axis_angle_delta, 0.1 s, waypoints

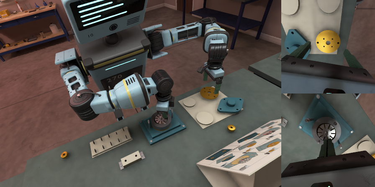R 457 94 95, 0 0 -100, -81 59 0, 2. L 384 421 78, 0 0 -100, -98 22 0, 110. Base. Camera 883 -105 676, -72 18 -67, 37 91 -16

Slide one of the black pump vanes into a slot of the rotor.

right position: 0.0 0.0 -0.4; rotation: -0.05 0.01 1.00 0.5; gripper: 0.0
left position: 0.0 -0.1 0.1
base: 0.0 0.0 0.0
